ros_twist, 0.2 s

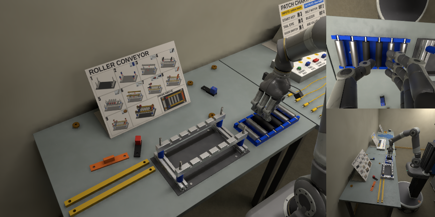R 439 -247 895, -1 5 -100, -3 100 5, 28, tips 0 -27 176, 30 24 179, 0 24 178, -30 25 179. Base. Camera -20 523 1635, 64 -38 -67, -52 -85 -1

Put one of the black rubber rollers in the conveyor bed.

twist: {linear: {x: 0.002, y: 0.001, z: -0.005}, angular: {x: 0.00, y: 0.00, z: 0.00}}
gripper: {position: 0.028}
thumb: {thumb_x: 0.000, thumb_y: 0.000, thumb_z: 0.000}
index: {index_x: 0.000, index_y: 0.000, index_z: 0.000}
middle: {middle_x: 0.000, middle_y: 0.000, middle_z: 0.000}
ring: {ring_x: 0.000, ring_y: 0.000, ring_z: 0.000}
cmd_vel: {linear: {x: 0.000, y: 0.000}, angular: {z: 0.00}}
